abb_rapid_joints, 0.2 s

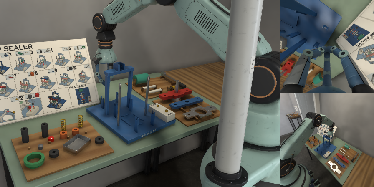R joints -10 48 67 -1 61 6, 588 114 119, -7 0 -100, 99 8 -7, 0, tips 0 -8 146, 5 2 147, -6 3 147. Torso joints 280. Base. Camera -325 650 571, 71 -57 -43, -60 -80 7
MoveAbsJ [-10.5,48.0,67.5,-0.9,61.1,6.2], vmax, fine, tool0;
g_MoveTo 0.0;
Set_thumb [0.0,-8.2,146.5];
Set_index [5.2,2.1,147.4];
Set_middle [-6.0,2.8,147.3];
Set_torso [280.0];
Set_base [0.0,0.0,0.0];

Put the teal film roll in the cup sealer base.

MoveAbsJ [-9.7,48.1,67.4,-0.8,61.1,5.4], vmax, fine, tool0;
Set_thumb [0.0,-20.7,146.5];
Set_index [14.8,8.7,145.9];
Set_middle [-15.1,8.4,145.8];
Set_base [-0.2,0.0,0.0];
